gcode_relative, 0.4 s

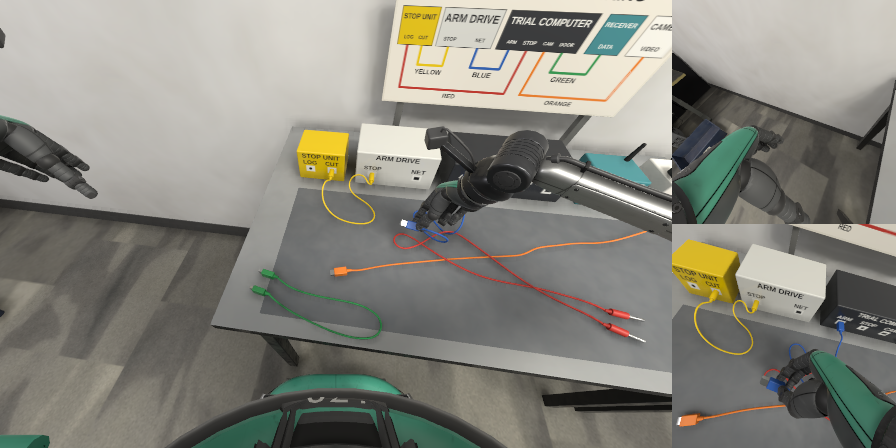R 420 -171 100, -25 42 -87, 85 -33 -40, 3, tips 16 53 120, 24 73 128, 4 69 128, -10 40 66, -21 39 59. L 416 403 239, 3 -32 -95, -69 -70 21, 96, tips 15 12 123, 21 -106 124, 4 -106 125, -13 -107 122, -28 -104 102. Base. Head 0 49. Camera 115 0 526, 59 0 -81, 0 -100 0

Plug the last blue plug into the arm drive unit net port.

T1 G91 G1 X29.0 Y-8.4 Z-0.6 A4.4 B11.5 C-23.1 S0.0
